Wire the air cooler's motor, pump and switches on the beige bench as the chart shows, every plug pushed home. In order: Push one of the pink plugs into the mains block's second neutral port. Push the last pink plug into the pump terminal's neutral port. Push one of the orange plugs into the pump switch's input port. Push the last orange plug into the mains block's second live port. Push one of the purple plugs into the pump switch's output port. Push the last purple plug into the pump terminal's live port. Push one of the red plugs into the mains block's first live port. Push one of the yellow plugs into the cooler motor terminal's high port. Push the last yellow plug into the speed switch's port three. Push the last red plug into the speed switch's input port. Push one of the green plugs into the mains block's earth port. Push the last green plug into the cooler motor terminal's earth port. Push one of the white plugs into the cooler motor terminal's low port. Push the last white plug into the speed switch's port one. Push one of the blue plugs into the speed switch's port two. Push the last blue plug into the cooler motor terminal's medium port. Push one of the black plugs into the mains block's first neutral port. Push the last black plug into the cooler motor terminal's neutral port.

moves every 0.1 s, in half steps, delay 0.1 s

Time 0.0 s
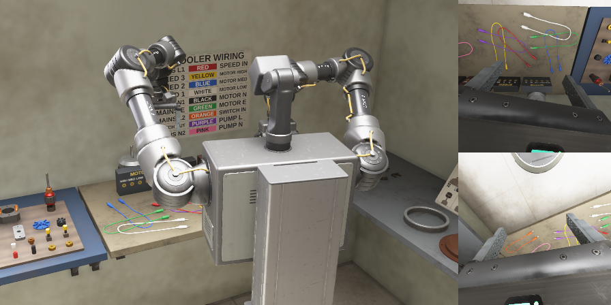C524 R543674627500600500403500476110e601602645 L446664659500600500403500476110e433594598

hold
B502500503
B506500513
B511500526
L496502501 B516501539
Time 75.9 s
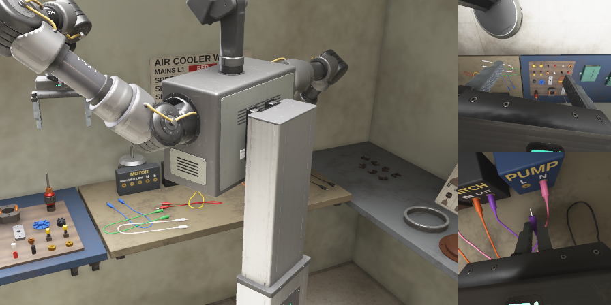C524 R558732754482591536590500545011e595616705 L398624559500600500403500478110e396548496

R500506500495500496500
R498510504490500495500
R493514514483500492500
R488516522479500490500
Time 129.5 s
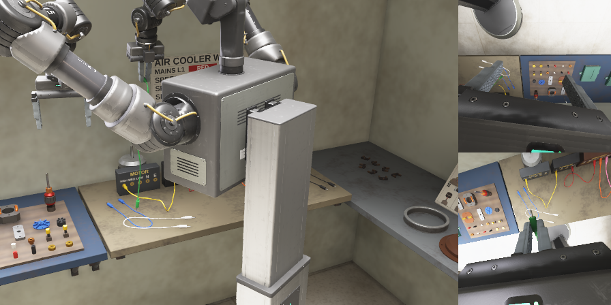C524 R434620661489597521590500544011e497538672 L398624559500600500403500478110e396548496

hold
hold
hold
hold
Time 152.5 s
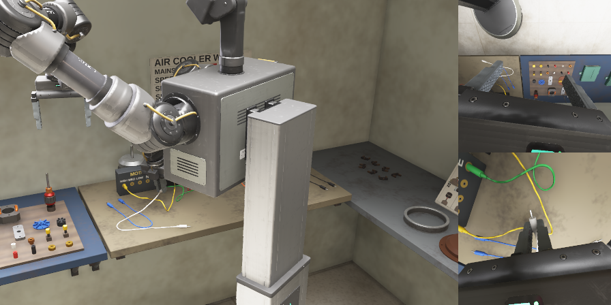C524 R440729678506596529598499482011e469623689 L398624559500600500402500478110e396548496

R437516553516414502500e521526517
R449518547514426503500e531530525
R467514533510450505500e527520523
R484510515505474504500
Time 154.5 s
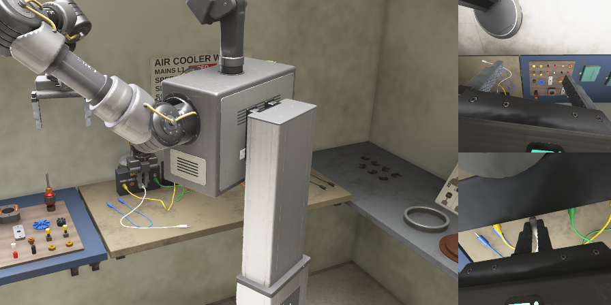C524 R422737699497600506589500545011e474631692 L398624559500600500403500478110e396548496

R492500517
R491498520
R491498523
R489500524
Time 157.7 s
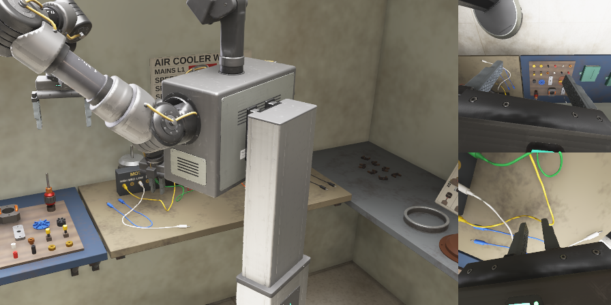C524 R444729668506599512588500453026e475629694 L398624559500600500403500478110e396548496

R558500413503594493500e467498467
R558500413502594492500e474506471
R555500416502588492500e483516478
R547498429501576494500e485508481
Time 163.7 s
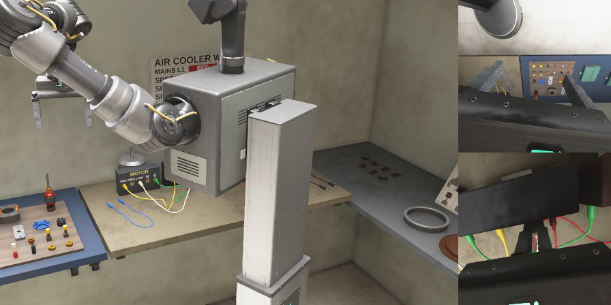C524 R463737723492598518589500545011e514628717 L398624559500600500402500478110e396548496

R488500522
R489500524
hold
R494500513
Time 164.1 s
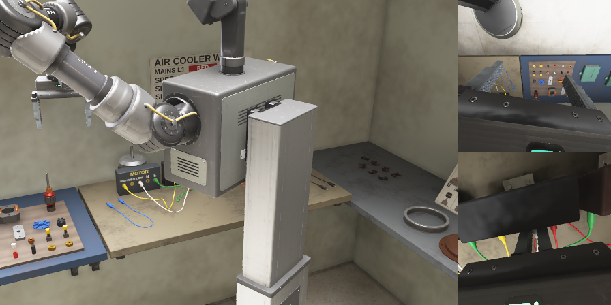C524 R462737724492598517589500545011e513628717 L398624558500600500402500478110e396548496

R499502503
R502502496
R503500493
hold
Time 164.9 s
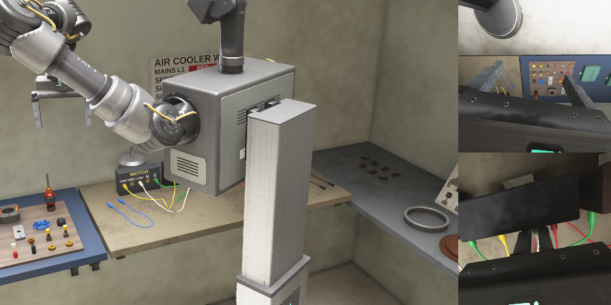C524 R462737724490598518590500544025e515628717 L398624559500600500403500478110e396548496

hold
hold
R502492499
R502480496
R501468487
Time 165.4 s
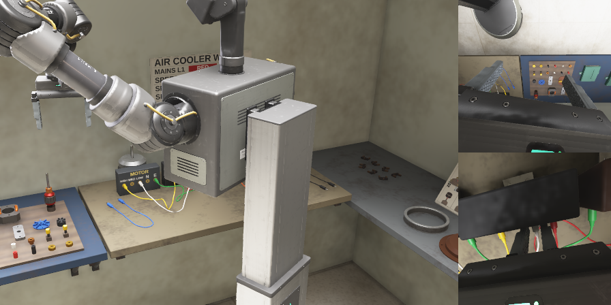C524 R463736723491598518590500544021e515627718 L398624559500600500403500478110e396548496

R501460476500500500505
R481470460502498499500
R452486448502494499500e445494485
R414498434499488498500e412504471
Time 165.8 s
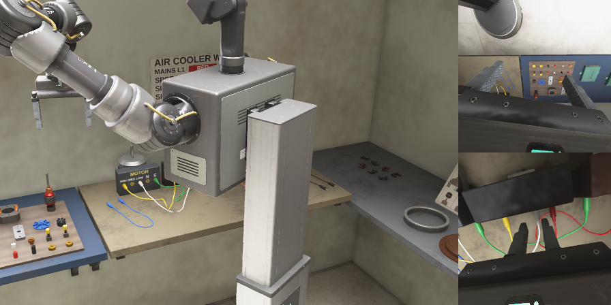C524 R461730717490598519589500545026e512623717 L398624559500600500403500478110e396548496

R388500427499484498500e391508456
R373500422500480500500e383510445
R373502422500476500500e384510435
R373500422500476500500
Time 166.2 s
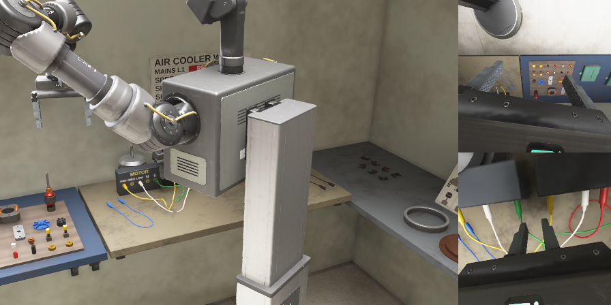C524 R438730702489598517583500556026e489625706 L397624559500600500403500478110e396548496

R372498423500476500500
R381498430500478500500
R394498435501480502500
R426498452499486503500
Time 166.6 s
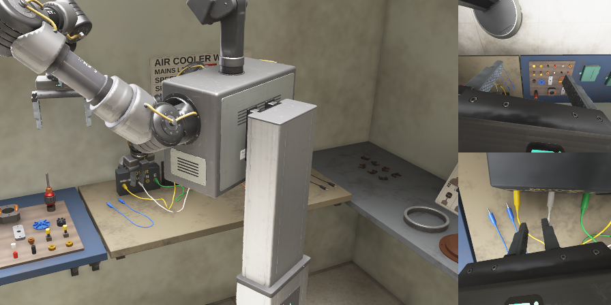C524 R413730686487598515573499569026e469628688 L398624559500600500402500478110e396548496

R459500474
R486500493501498502500
hold
hold
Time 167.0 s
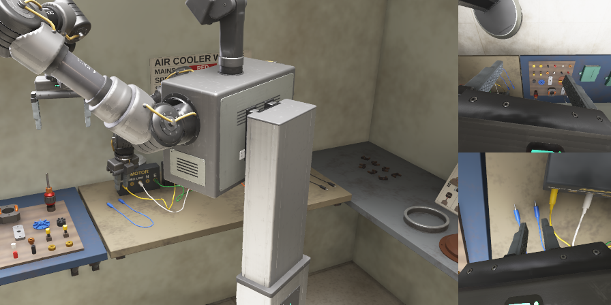C524 R405730681485598515569500572026e465629683 L398624559500600500402500478110e396548496

R500500500
hold
R498504501
R498514504500502500500
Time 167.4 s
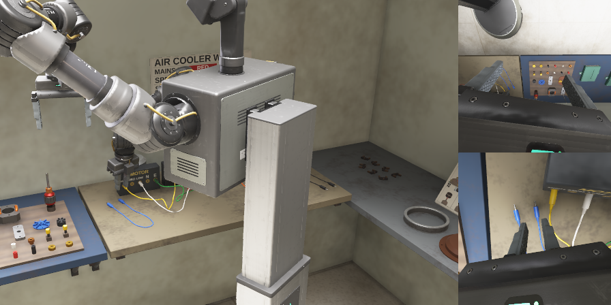C524 R405730681485598515569500572026e465629683 L398624559500600500403500478110e396548496

R497530509500506500500
R493550512500508500500
R493562512500506500500
R497560507
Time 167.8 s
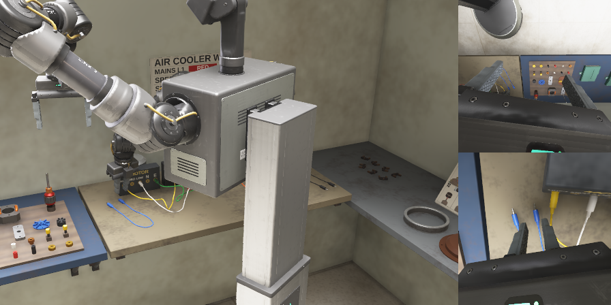C524 R404738683486598515572500569026e464637678 L398624559500600500403500478110e396548496

R499548503
R500530500
R501516502500500500481
hold
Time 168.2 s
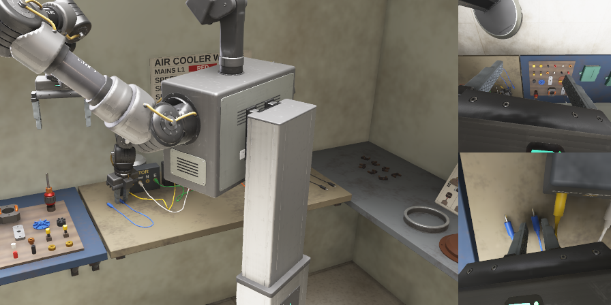C524 R403746684486598515572500569026e463643674 L398624559500600500403500478110e396548496

hold
hold
hold
hold
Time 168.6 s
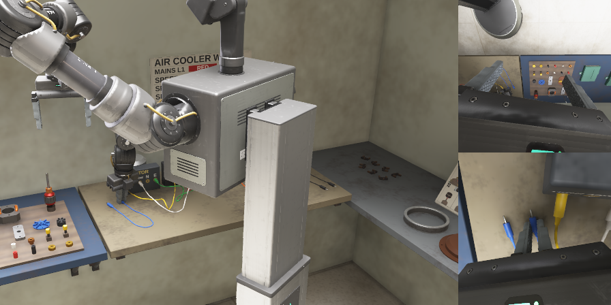C524 R403747684486598515572500569011e463643673 L398624559500600500402500478110e396548496

R502496499
R502488499
R503470501
R508444505
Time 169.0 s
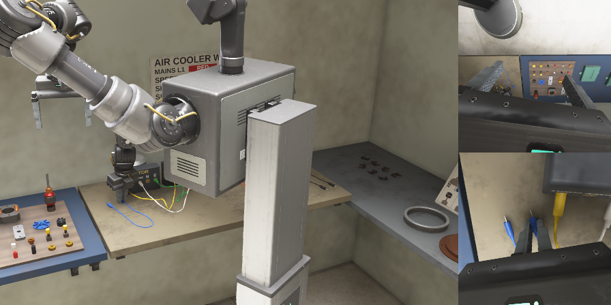C524 R403744683486598515572500569011e464640676 L398624559500600500403500478110e396548496

R525428513501502502500
R552428521502506503500e543434582
R583446532505512504500e562444588
R604472540506516506500
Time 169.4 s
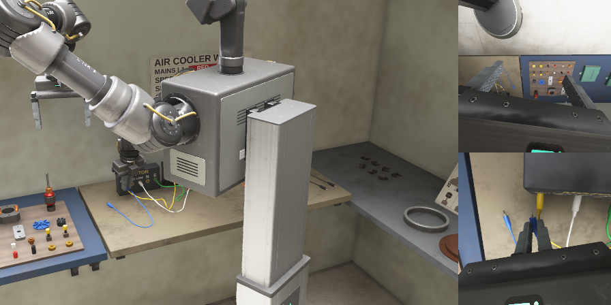C524 R413730688484597518575500566011e472628692 L397624559500600500403500478110e396548496

R618492543509516506500
R621498543509518506500
R619500544509518506500
R619504544510518505500
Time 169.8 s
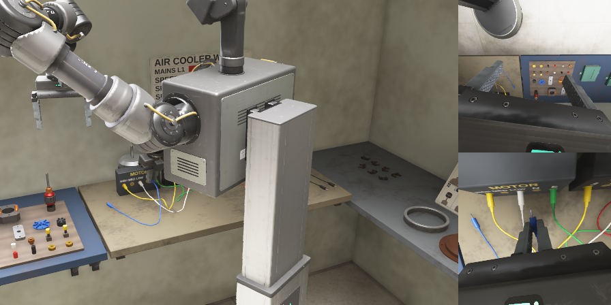C524 R437729697482595526583500556011e491626707 L398624559500600500402500478110e396548496

R615510542510518505500e581502540
R603516538510516505500e572508530
R583518532508514505500e559510521
R552514518506508501500
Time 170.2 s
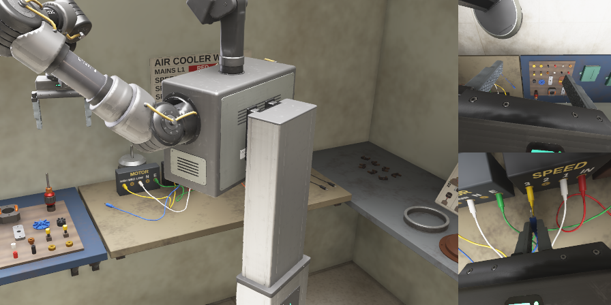C524 R458732705481592535589500546011e506627715 L398624559500600500403500478110e396548496

R525508510
hold
R500500500
hold
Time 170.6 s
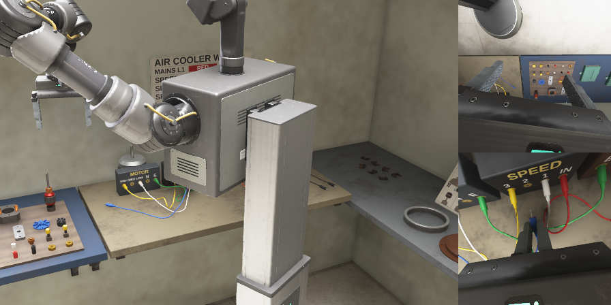C524 R462733707482591536589500545011e508628715 L398624559500600500403500478110e396548496

hold
hold
hold
hold
R500504504494502499500
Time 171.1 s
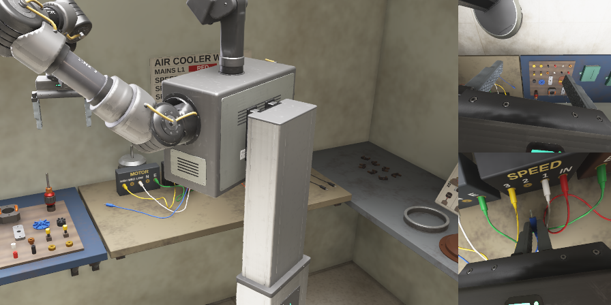C524 R462733707482591536589500545011e508628715 L398624559500600500402500478110e396548496

R499510510488502496500
R495516518483500492500
R489518524479500490500
R486514526480500491500
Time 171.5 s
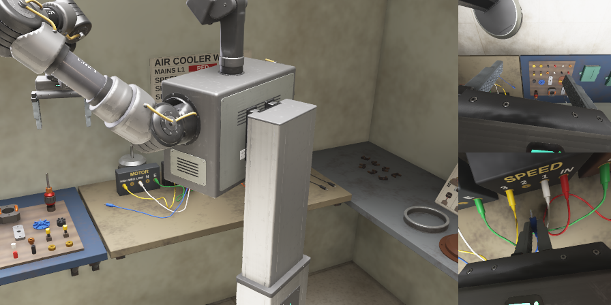C524 R461735709486595528590500544011e510628716 L398624559500600500402500478110e396548496

R486510526484500494500
R486504523491500497500
R490502521
R492500517
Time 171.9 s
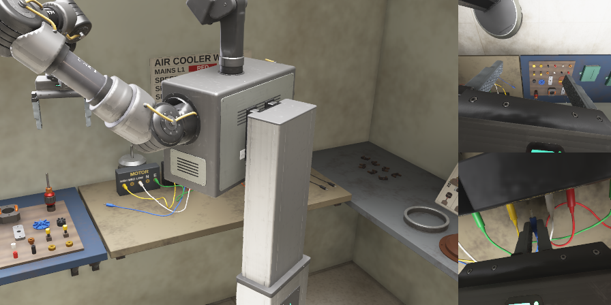C524 R458737714491598519590500544011e509628715 L398624559500600500403500478110e396548496

R494502516
R494502516
R492500517
R490500521500500500500
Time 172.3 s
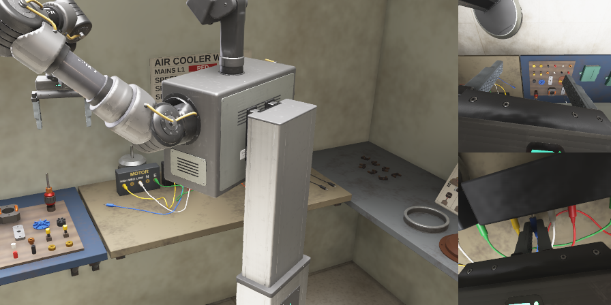C524 R457737717491598518590500544011e508628715 L398624559500600500402500478110e396548496

R489500526
R489502524
R491504523
R492504517
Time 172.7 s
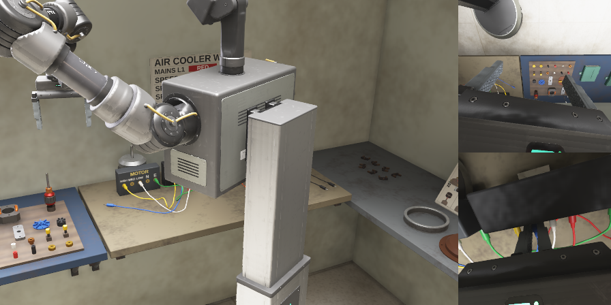C524 R455737720491598517590500544011e507628715 L398624559500600500402500478110e396548496

hold
R498502504
R504502495
R505502492
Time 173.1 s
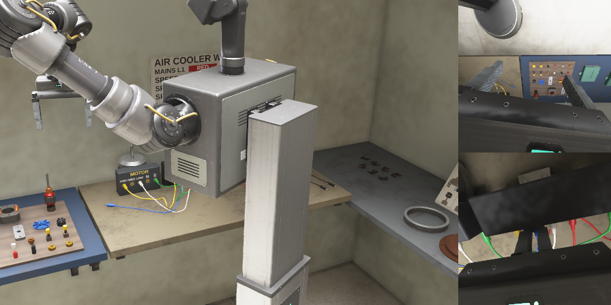C524 R455737720491598518590500544011e508628715 L398624559500600500403500478110e396548496

hold
hold
R503502493499500498515
R503502493499500498510
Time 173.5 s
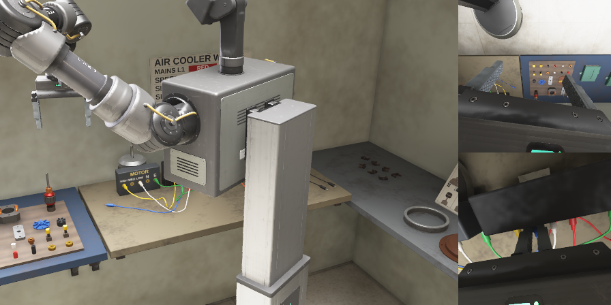C524 R455737720490598519590500544011e508628715 L398624559500600500403500478110e396548496

hold
hold
R502498499
R501488497
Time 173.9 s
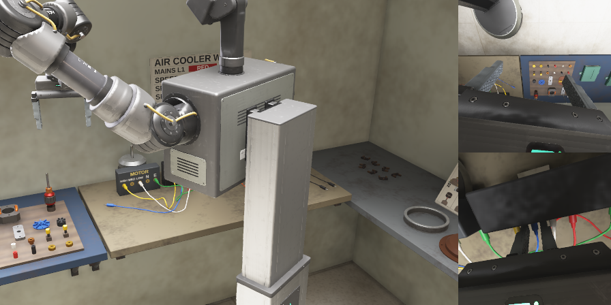C524 R456738719491598519590500544021e508628715 L398624559500600500403500478110e396548496

R501476494
R502464484
R499460472500498500505e498470504
R474472457500492500500e471480492
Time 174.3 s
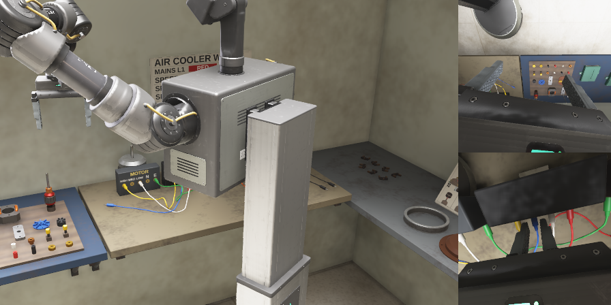C524 R456732717491598519590500544021e509624716 L398624559500600500403500478110e396548496

R445490445500484500500e446498480
R410500432500468500500e421506466
R384502425500452500500e406504454
R371498422500442500500e395502442
